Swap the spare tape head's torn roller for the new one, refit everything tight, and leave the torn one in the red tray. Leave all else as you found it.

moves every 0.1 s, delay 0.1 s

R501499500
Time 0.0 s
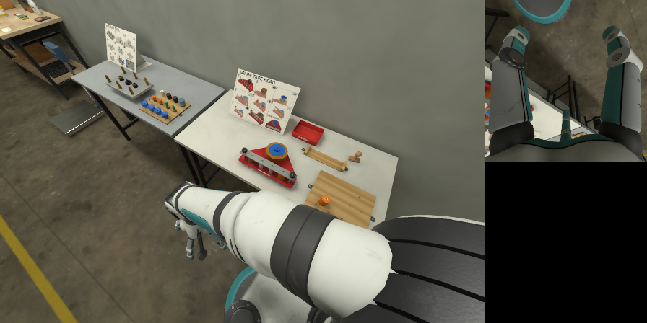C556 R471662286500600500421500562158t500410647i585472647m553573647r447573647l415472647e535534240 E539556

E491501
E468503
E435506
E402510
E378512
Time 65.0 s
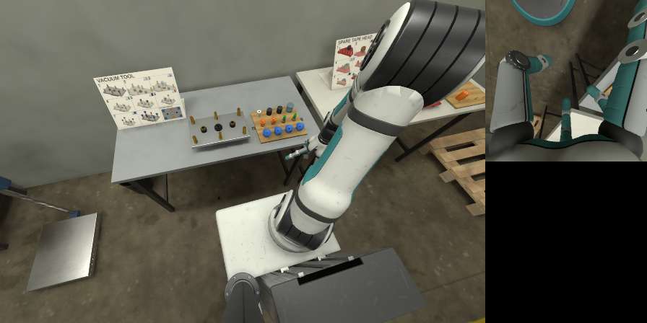C561 R583681352500600500524500597080t500452647i612464630m528539646r472539646l390465632e559534303 E485561

B495529500
B495527500
B496525500
B496523500
B497520500
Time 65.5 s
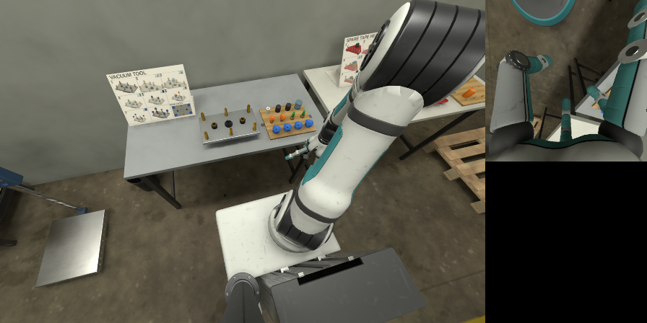C561 R583681352500600500524500597080t500452647i612464630m528539646r472539646l390465632e559534302 E485561

B497517500
B497515500
B498513500
B499510500
B499507500
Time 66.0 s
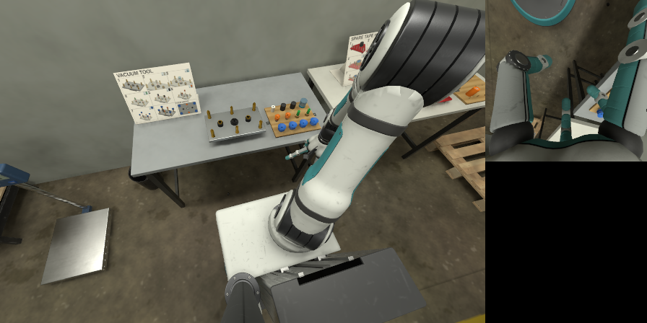C561 R583681352500600500524500597080t500452647i612464630m528539646r472539646l390465632e558534302 E485561

B499505500
hold
hold
hold
hold
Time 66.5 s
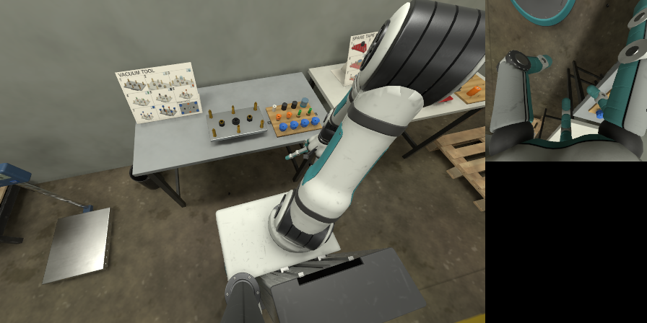C561 R583681351500600500524500597080t500452647i612464630m528539646r472539646l390465632e558534302 E485561

R500502499
R500505499e500506500
R500509499e499510499
R500511500e499513498
R500514500e500515499
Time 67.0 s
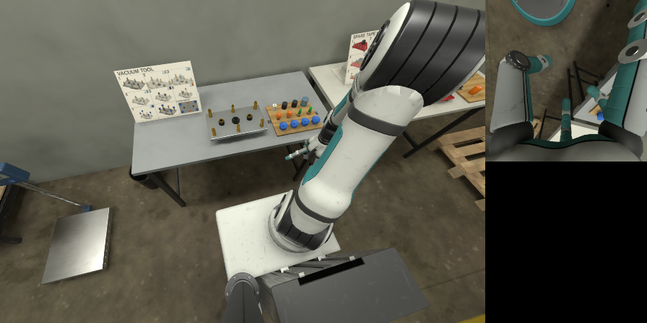C561 R583682351500600500524500597080t500452647i612464630m528539646r472539646l390465632e558533302 E485561

R500517499e500518500
R500520499e501520501
R500523499e502522503
R500525500e502523504
R500523500e501522502
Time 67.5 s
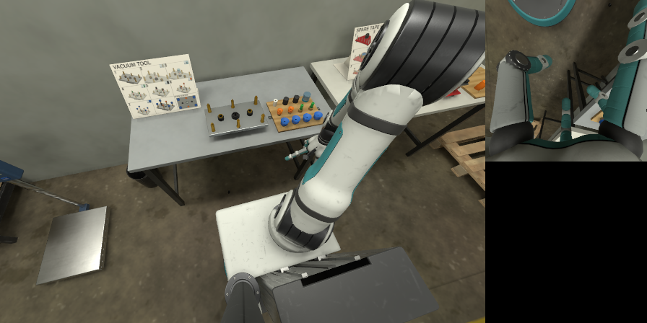C561 R583683351500600500524500597080t500452647i612464630m528539646r472539646l390465632e558533303 E485561

R500520499e500521499
R500520499e500521499
R500520499e500521499
R500520499e500521499
R500520499e500521500
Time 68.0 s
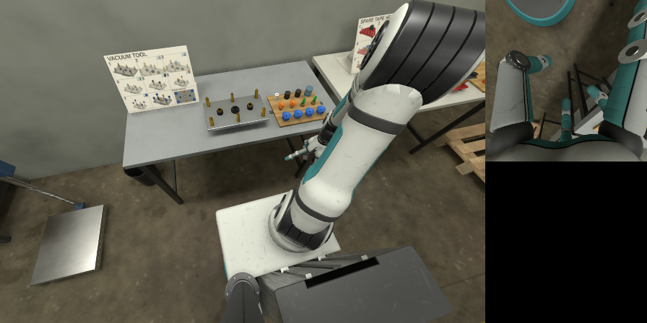C561 R583683351500600500524500597080t500452647i612464630m528539646r472539646l390465632e558533303 E485561

R500521500e500521501
R500521500e501521501
R500520499e500520500
R501519499e500520499
R501518499e499520499
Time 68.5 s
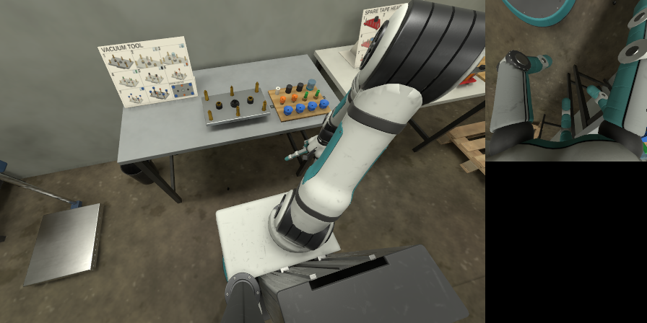C561 R583683351500600500524500597080t500452647i612464630m528539646r472539646l390465632e558534303 E485561

R500518500e499520499
R500521500e500521501
R500521499e500521500
R500519499e499520499
R500520499e500521500
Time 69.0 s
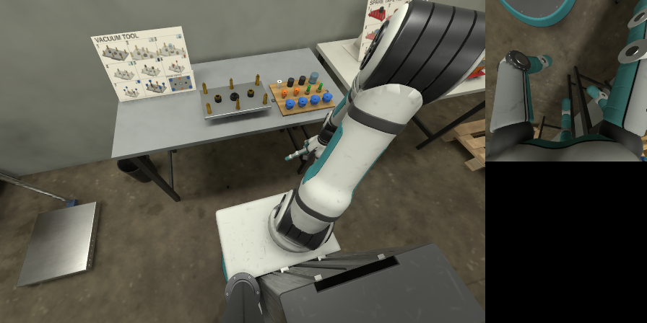C561 R583683351500600500524500597080t500452647i612464630m528539646r472539646l390465632e558534303 E485561

R500521500e500521501
R500520500e500521500
R500520499e500521500
R500520499e500521500
R500519499e500520499
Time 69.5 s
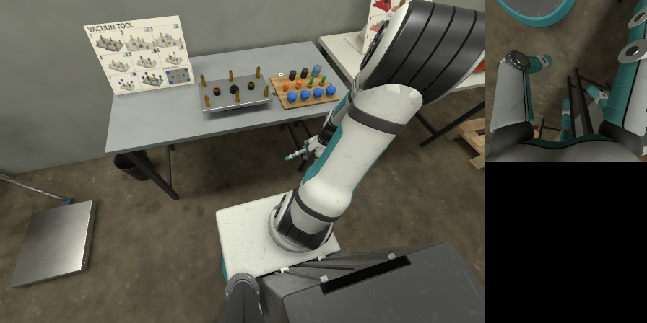C561 R583683351500600500524500597080t500452647i612464630m528539646r472539646l390465632e558533303 E485561

R500520500e500520500
R500520500e500520500
R500520500e500521500
R500520499e500521500
R500520499e500521500
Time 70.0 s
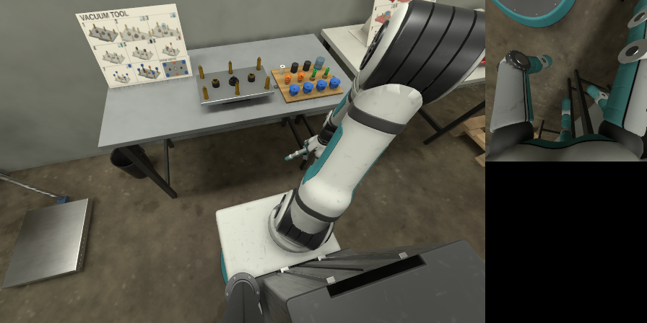C561 R583683352500600500524500597080t500452647i612464630m528539646r472539646l390465632e558533303 E485561

R500520499e500520500
R500519500e500520500
R500519500e500520499
R500520499e500521500
R500520499e500520500
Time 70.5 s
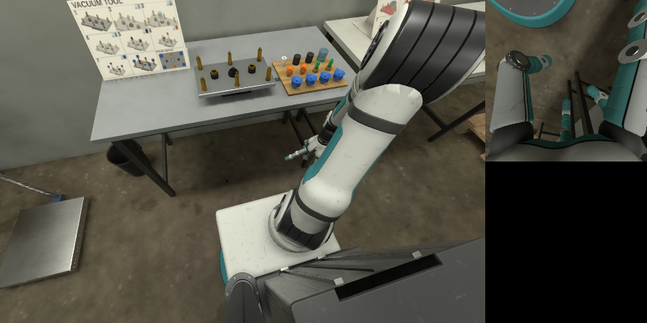C561 R583683351500600500524500597080t500452647i612464630m528539646r472539646l390465632e558535303 E485561

R500519500e500520500
R500519500e500520500
R500519499e500520499
R500519499e499520499
R500517500e499519497
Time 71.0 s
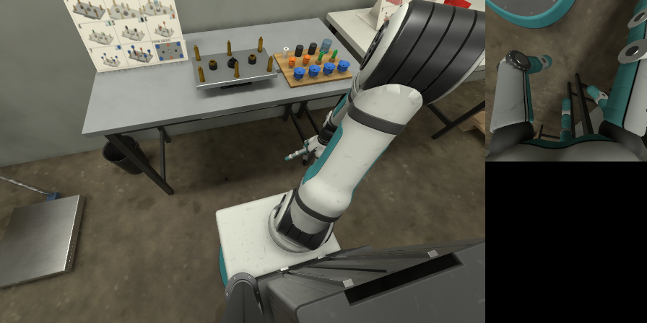C561 R583683351500600500524500597080t500452647i612464630m528539646r472539646l390465632e558533303 E485561

R500513500e498517495
R500510500e498513497
R500507499e500508499
R500504499e501504501
hold
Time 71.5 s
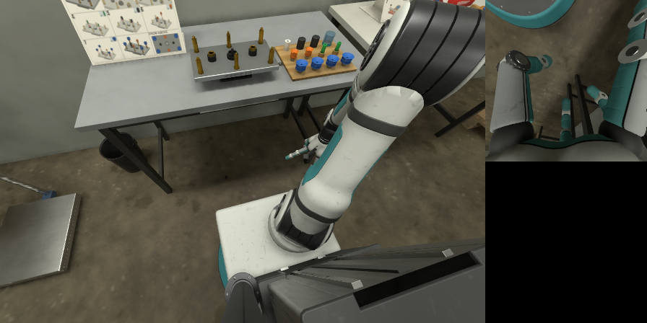C561 R583681351500600500524500597080t500452647i612464630m528539646r472539646l390465632e557534302 E485561

hold
hold
R500501500
R500503500e500504500
R500506500e500507500
R500509499e500510499
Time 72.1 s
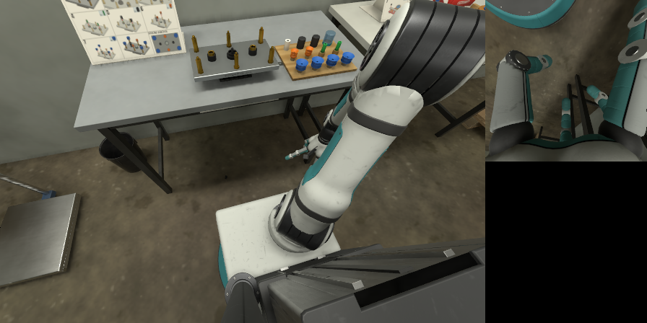C561 R583682351500600500524500597080t500452647i612464630m528539646r472539646l390465632e558533302 E485561

R501513499e500513500
R501516500e500517500
R500519500e500520500
R500522500e500522501
R500525499e502523503
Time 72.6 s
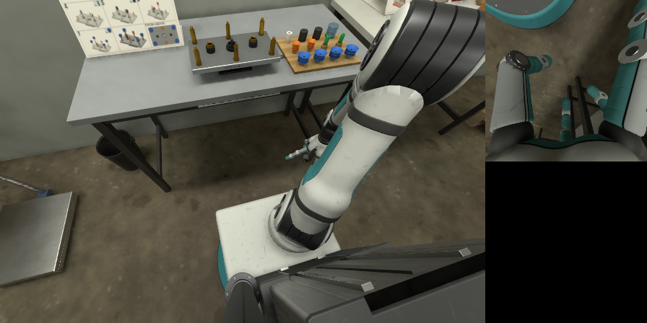C561 R583682351500600500524500597080t500452647i612464630m528539646r472539646l390465632e558533302 E485561

R500525500e502522504
R500521500e501521501
R500520500e500521500
R500520499e500521500
R500521499e500521500
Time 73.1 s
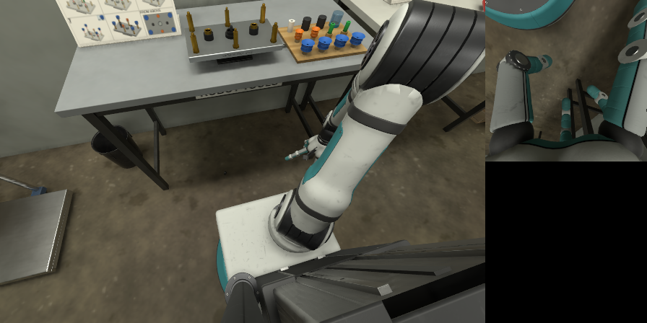C561 R583683352500600500524500597080t500452647i612464630m528539646r472539646l390465632e558533303 E485561

R500521499e500521500
R500521500e500521500
R500519500e500521499
R500520500e500521500
R500520499e500520500
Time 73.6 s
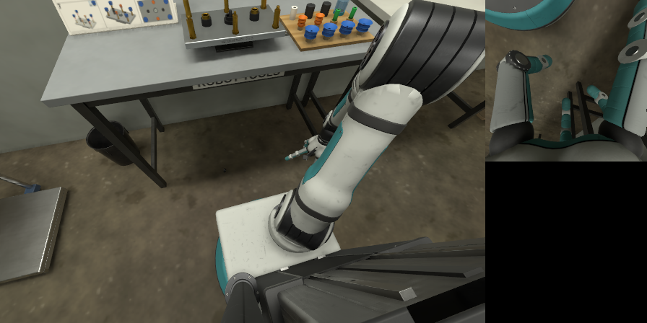C561 R583683351500600500524500597080t500452647i612464630m528539646r472539646l390465632e558533303 E485561

R500519499e500520500
R500519500e500520500
R500519500e500520500
R500519500e500520499
R500520499e500521500
